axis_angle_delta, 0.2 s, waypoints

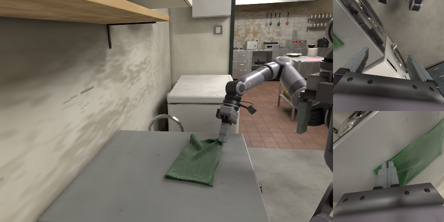R 271 -465 34, 48 15 -87, 80 32 50, 4. L 398 -69 220, 0 0 -100, 0 100 0, 94. Camera 932 122 434, -54 -79 -31, -82 58 -4

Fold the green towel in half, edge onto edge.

right position: -0.1 0.0 -0.3; rotation: -0.49 0.85 -0.19 0.2; gripper: 0.4
